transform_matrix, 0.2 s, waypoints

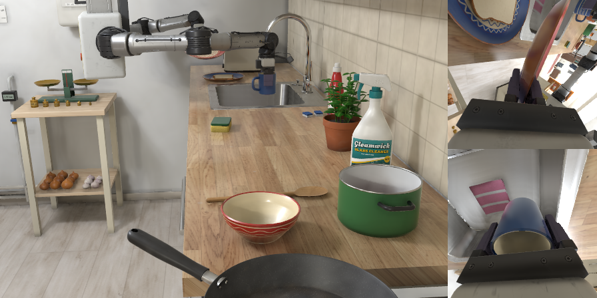R 681 -305 998, 0 0 -100, -15 -99 0, 77. L 497 304 1096, 0 -72 -70, 0 -70 72, 13. Base. Camera 57 -2381 1415, 19 93 -32, 98 -21 -2
right matrix: 0.989 -0.147 0.001 0.681 -0.147 -0.989 0.000 -0.305 0.001 0.000 -1.000 0.998; gripper: 0.077
left matrix: 1.000 0.002 0.002 0.497 0.003 -0.695 -0.719 0.304 0.000 0.719 -0.695 1.096; gripper: 0.013
base: 0.000 0.000 0.000

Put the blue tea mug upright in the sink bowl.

right matrix: 0.988 -0.152 0.001 0.691 -0.152 -0.988 0.003 -0.313 0.000 -0.003 -1.000 0.952; gripper: 0.067
left matrix: 1.000 0.001 0.003 0.497 0.003 -0.688 -0.726 0.305 0.001 0.726 -0.688 1.097; gripper: 0.000
